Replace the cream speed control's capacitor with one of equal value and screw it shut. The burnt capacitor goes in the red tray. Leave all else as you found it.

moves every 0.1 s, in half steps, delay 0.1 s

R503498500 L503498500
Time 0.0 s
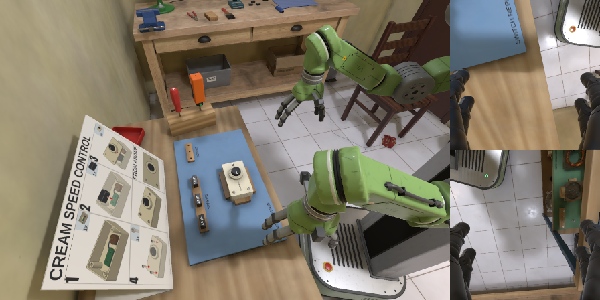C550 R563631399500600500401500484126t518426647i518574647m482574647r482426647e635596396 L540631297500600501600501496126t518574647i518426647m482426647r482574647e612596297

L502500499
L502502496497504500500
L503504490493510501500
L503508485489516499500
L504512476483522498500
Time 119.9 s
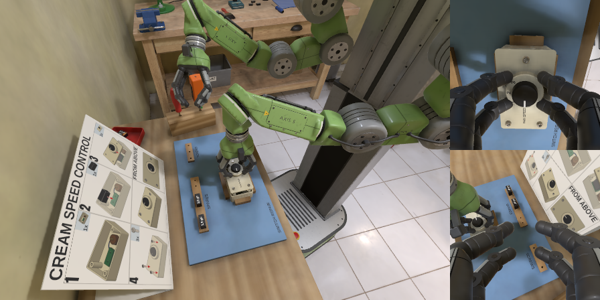C550 R473601384491570430401500513024t518480646i518520647m482520647r482480646e545595433 L505643353500600500597500524027t519521646i518478646m482478646r482522646e581597350

hold
L502500499
L502502499
L502504499
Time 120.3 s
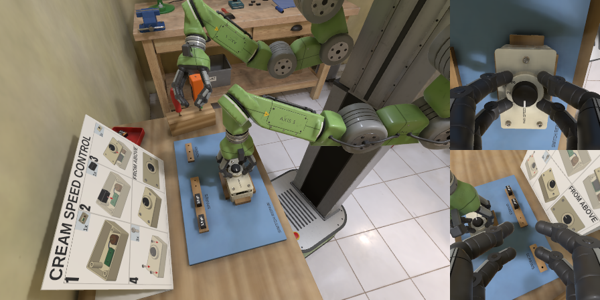C550 R473601384491570430401500513024t518480646i518520647m482520647r482480646e545595433 L505643353500600500597500524027t519521646i518478646m482478646r482522646e581597350

L503504500
L503506500
L503506500
L502504499
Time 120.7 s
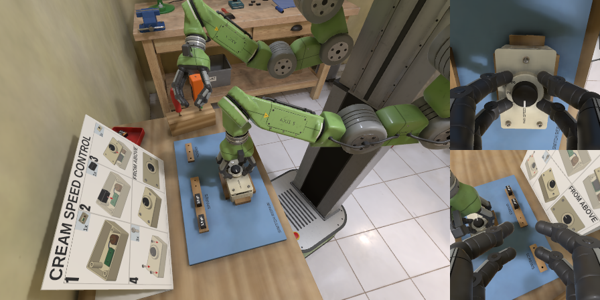C550 R473601384491570430401500513024t518480646i518520647m482520647r482480646e545595433 L505644353500600500597500524027t519521646i518478646m482478646r482522646e581597350

L503502498500498500500
hold
L503500500
hold
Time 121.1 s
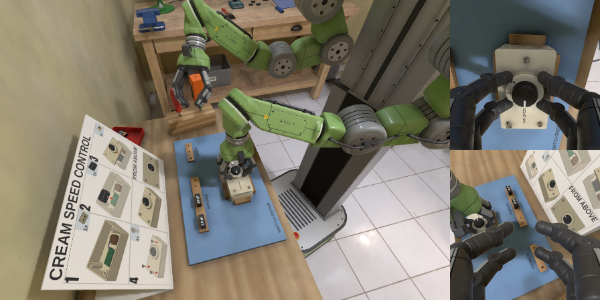C550 R473601384491570430401500513024t518480646i518520647m482520647r482480646e545595433 L505645352500600500597500525027t519521646i518478646m482478646r482522646e581598350

hold
hold
hold
L503494500
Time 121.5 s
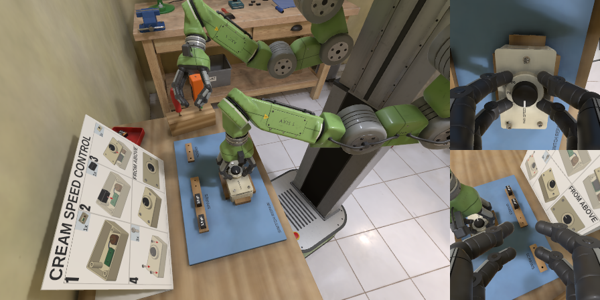C550 R473601384491570430401500513024t518480646i518520647m482520647r482480646e545595433 L505645353500600500597500525027t519521646i518478646m482478646r482522646e581598350

L503488500
L503488500
L502490499
hold
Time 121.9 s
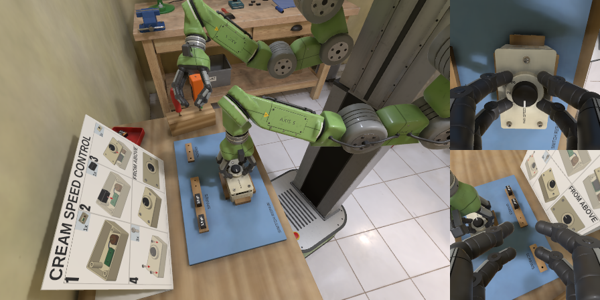C550 R473601384491570430401500513024t518480646i518520647m482520647r482480646e545595433 L505644353500600500597500525027t519521646i518478646m482478646r482522646e581597350

hold
L503498500
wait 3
L503498500500502500500
L503500500
L502502499
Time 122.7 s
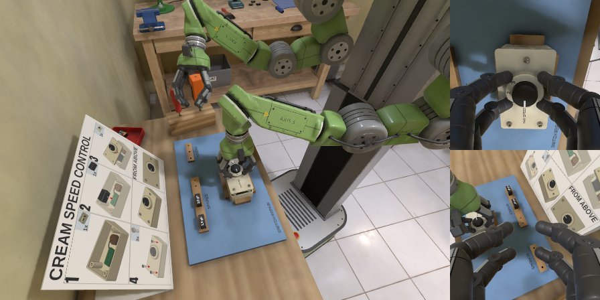C550 R473601384491570430401500513024t518480646i518520647m482520647r482480646e545595433 L505643353500600500597500525027t519521646i518478646m482478646r482522646e581597350

L503504498
L504506499
L503506500
L503504500
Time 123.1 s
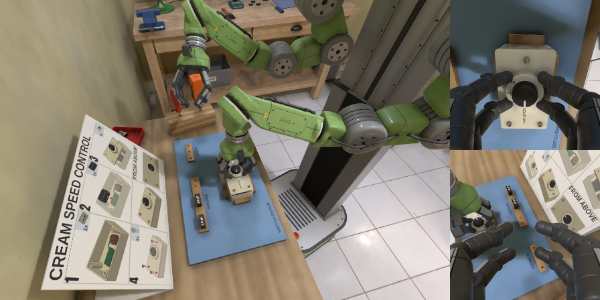C550 R473601384491570430401500513024t518480646i518520647m482520647r482480646e545595433 L505644353500600500597500524027t519521646i518478646m482478646r482522646e581597350

L503502500
hold
L502500499
hold
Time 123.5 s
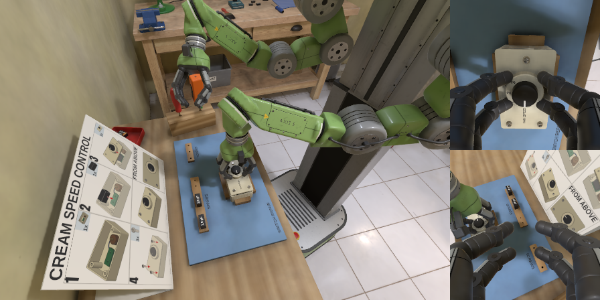C550 R473601384491570430401500513024t518480646i518520647m482520647r482480646e545595433 L505645353500600500597500524027t519521646i518478646m482478646r482522646e581598350

hold
hold
hold
hold
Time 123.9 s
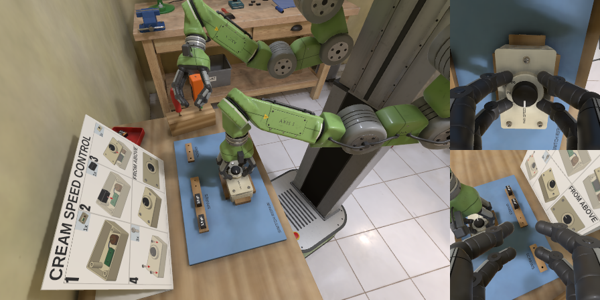C550 R473601384491570430401500513024t518480646i518520647m482520647r482480646e545595433 L505645353500600500597500524027t519521646i518478646m482478646r482522646e581598350

L503500500
L504502499
L504506499
L503506500
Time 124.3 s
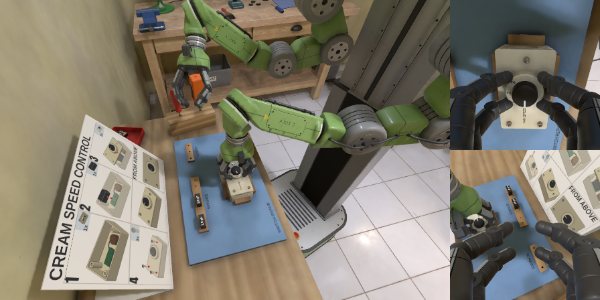C550 R473601384491570430401500513024t518480646i518520647m482520647r482480646e545595433 L506646353500600500597500524027t519521646i518478646m482478646r482522646e581598350

L503506500
L502504499
L502504499
hold
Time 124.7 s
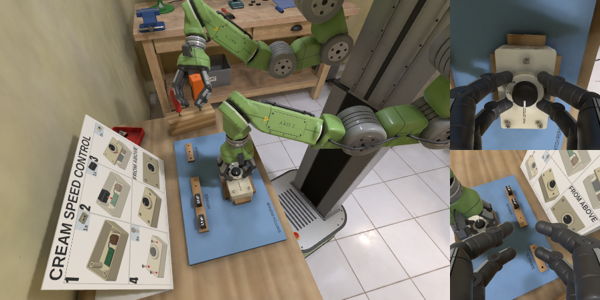C550 R473601384491570430401500513024t518480646i518520647m482520647r482480646e545595433 L506647352500600500597500524027t519521646i518478646m482478646r482522646e581599350

Li501523491m501523492r501476491
hold
R499498506500502500500t500497500i500503500m500504500r500496500 Lt499487495i501518493m501518494r501482493
R486490537495514504500t500491500i500509500m500509500r500491500 Lt500496498i500506498m500506498r500494498
R469482570489526506500t500486501i500514500m500514500r500486501 L503498500t500501500i500499500m500499500r500501500
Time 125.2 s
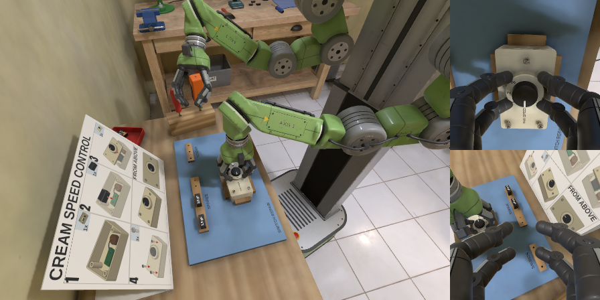C550 R472601385490570429401500514027t518478646i518521647m482521647r482479646e545595433 L506647352500600500597500524027t519521646i518478646m482478646r482523646e581599350

R460478588486530508500t500483500i500517500m500517500r500483500 L503484500t500501500r500501500
R458480589486532508500t500483500i500518500m500518500r500481500 L503464500t500501500i500498500m500498500r500501500
R460478588486532508500 L499446496501500502500t500502500i500498500m500498500r500502500
R461478586486532508500r500492500 L496440488505498503500t500506500i500495500m500495500r500505500
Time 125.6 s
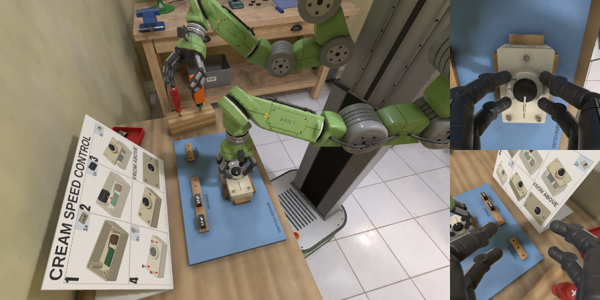C550 R463597403470562427407498536066t518458647i518540647m482540647r482460647e547597437 L505642352500600500597500524032t519523646i518476646m482475646r482525646e581597350

R461478586486532508500 L490450477513490507500t500509500i500492500m500492500r500508500
R460480588486532508500 L484464470521484511500t499507500
R458480586486532508500 L479472463525480513500i500495500
R458478586488532507500 L478474462527480515500
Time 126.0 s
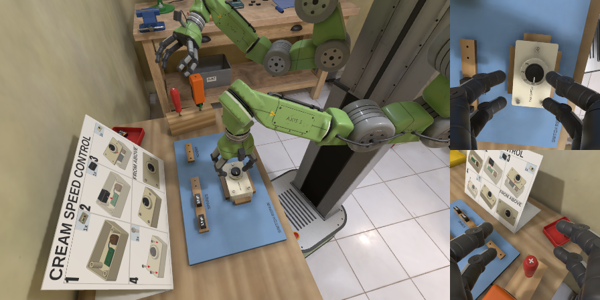C550 R453592423451552430418498557074t518455646i518545647m482545647r482455647e546598441 L502633348493599511595503532047t519532646i518469646m482468646r482532646e580592347

R458478586488534507500 L478474462525480516500t500501500
R463478580488532507500 L478474462525480516500
R478486550492520506500 L478474462525480516500
R494494518 L478476462527480515500
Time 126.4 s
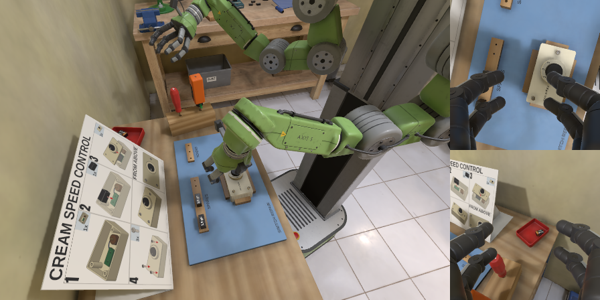C550 R444588440434543438432501573074t518455646i518545647m482545647r482455647e544598445 L496627340480594528588505547050t518533646i518467646m482467646r482533646e580591341

L479476460528480516500
L479476460526480517500
L478476462525480516500
L478474462525482516500
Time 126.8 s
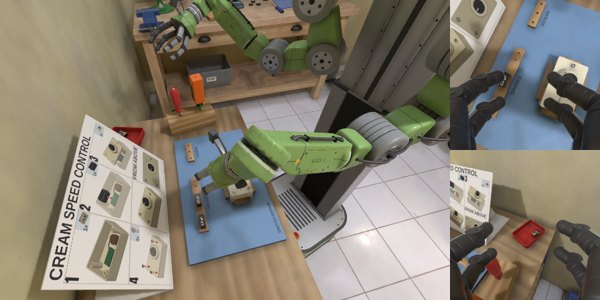C550 R443588441433543439433500574074t518455646i518545647m482545647r482455647e544599446 L490622333465584542580504560050t518533646i518467646m482467646r482533646e581592336

L479476463525482516500
L480478465524482514500
L488486479515488509500
hold
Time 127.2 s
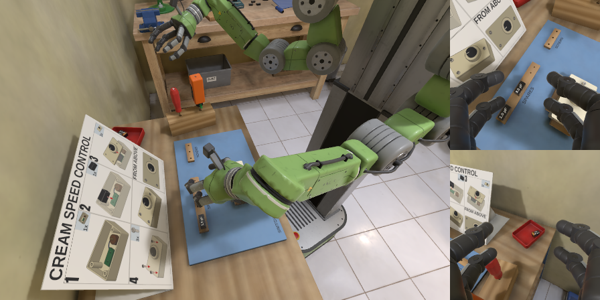C550 R443588441433543439433500574074t518455646i518545647m482545647r482455647e544599446 L485617325451571550571499570050t518533646i518467646m482467646r482533646e581592331

hold
hold
hold
hold
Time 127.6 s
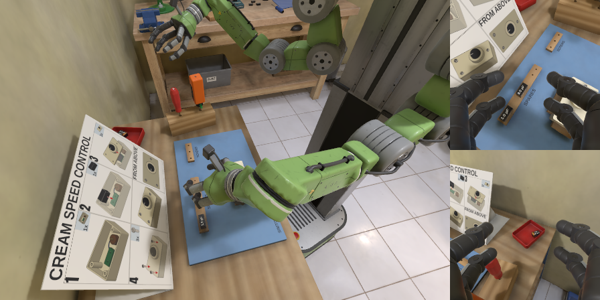C550 R443588441433543439433500574074t518455646i518545647m482545647r482455647e544599446 L485617325450571550571500571050t518533646i518467646m482467646r482533646e581592330

R502498499
hold
hold
R503498500
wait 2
B499503499
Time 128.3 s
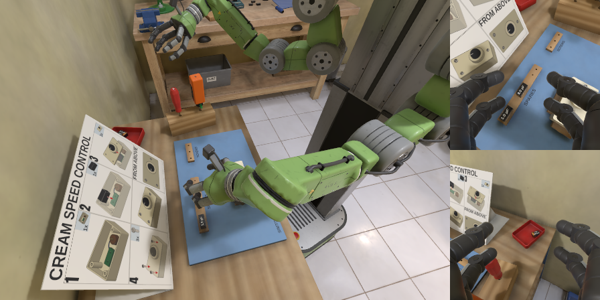C550 R443588441433543439433500574074t518455646i518545647m482545647r482455647e544599446 L485617325450571550571500571050t518533646i518467646m482467646r482533646e581592330

B495513495
B490527491
B485540486
B482550483
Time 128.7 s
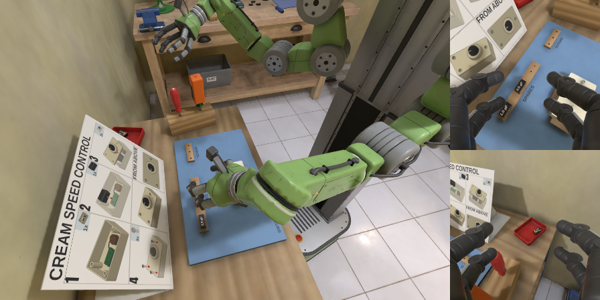C550 R449589440432543440434501575074t518455646i518545647m482545647r482455647e549599443 L488617323452571551572500569050t518533646i518467646m482467646r482533646e585592327

B480556481
R503496498 B480557481
B481553482
B483545484
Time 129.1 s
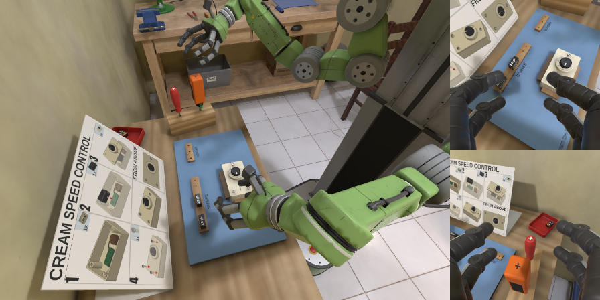C550 R472587430428542445439500579074t518455646i518545647m482545647r482455647e569599430 L505616312454570554576500565050t518533646i518467646m482467646r482533646e599592312

B487534488
B492521493
hold
hold
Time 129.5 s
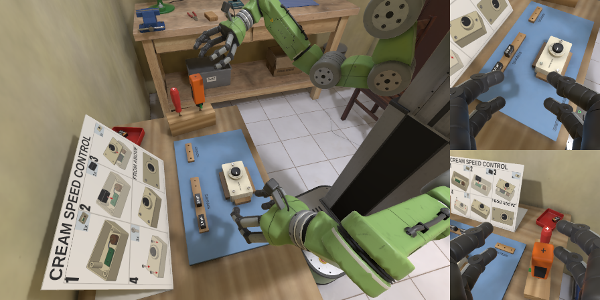C550 R484587426427543447441500581074t518455646i518545647m482545647r482455647e583599421 L513616306455570555578500563050t518533646i518467646m482467646r482533646e608592302

hold
hold
hold
hold
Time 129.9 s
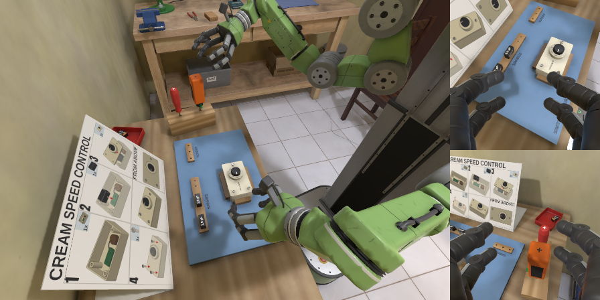C550 R482588427427543447441501581074t518455646i518545647m482545647r482455647e583599421 L511617308456571555578500563050t518533646i518467646m482467646r482533646e608592302

R525528513501514502500
R539564533500528500500
R545580541498536501500
R542572538501534502500
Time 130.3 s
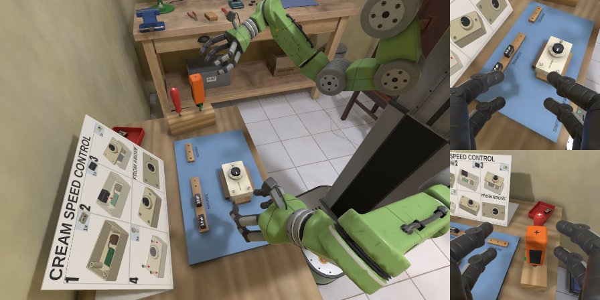C550 R487596431420542457452500588074t518455646i518545647m482545647r482455647e589603417 L512617307456571555578500563050t518533646i518467646m482467646r482533646e608592302

R529546523501520502500
hold
hold
hold
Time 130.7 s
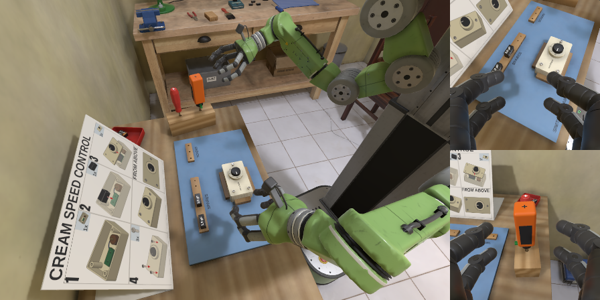C550 R492604436415542467464499593074t518455646i518545647m482545647r482455647e599607410 L512617307456571555578500563050t518533646i518467646m482467646r482533646e608592302

hold
hold
R503498500
R502498503
hold
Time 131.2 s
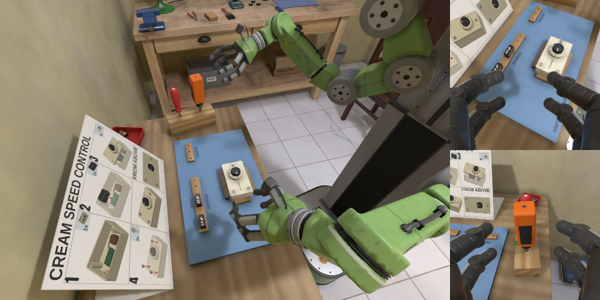C550 R492604436415542467463499593074t518455646i518545647m482545647r482455647e599607410 L512617307456571555578500563050t518533646i518467646m482467646r482533646e608592302

hold
R502498499500502500500
Re494516505
R503498500500500500500e494516505
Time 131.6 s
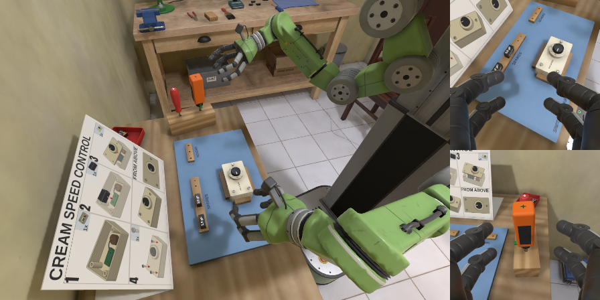C550 R491604436415542468464500593074t518455646i518545647m482545647r482455647e599607410 L512617307456571555578500563050t518533646i518467646m482467646r482533646e608592302

R503498500
R487508493
R457520481500498500500
R436532474503496500500
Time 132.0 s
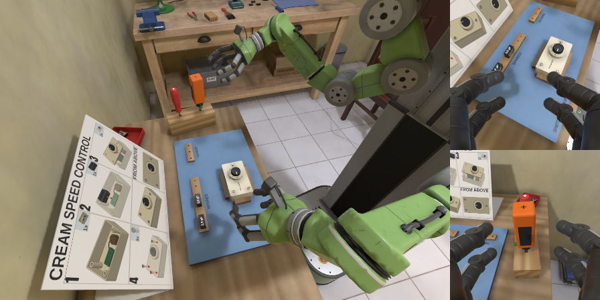C550 R489606435415542467464500593074t518455646i518545647m482545647r482455647e598610411 L512617307456571555578500563050t518533646i518467646m482467646r482533646e608593302

R432536472503496500500
R439530474
R454522480500498500500
R473514485
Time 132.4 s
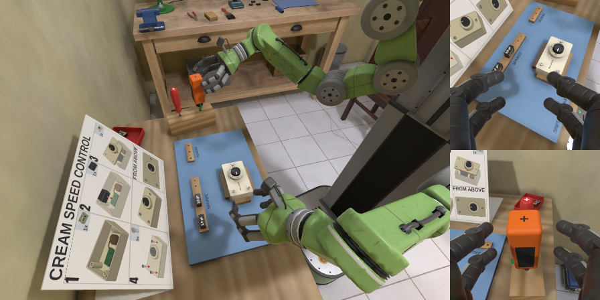C550 R475613429417543465461499592074t518455646i518545647m482545647r482455647e591611414 L512617307456571555578500563050t518533646i518467646m482467646r482533646e608593302

hold
hold
hold
hold
